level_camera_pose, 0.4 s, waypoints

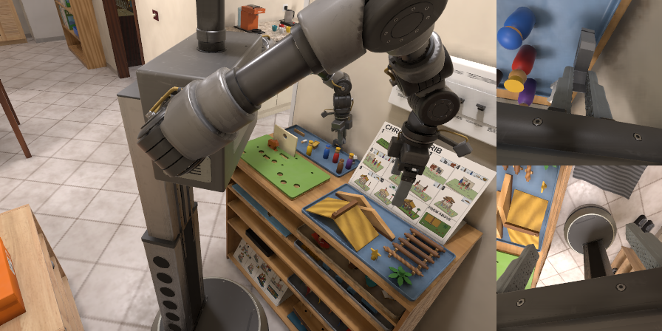R 364 452 556, 0 100 0, -34 0 -94, 110. L 481 775 1275, 21 98 -2, 68 -13 73, 15. Base. Camera 862, 2 59 80, 100 -4 0
R591613389500600500466500406110 L620694569521598498568487573015 B500500500

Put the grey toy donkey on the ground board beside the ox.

L607679568517598500595483525000
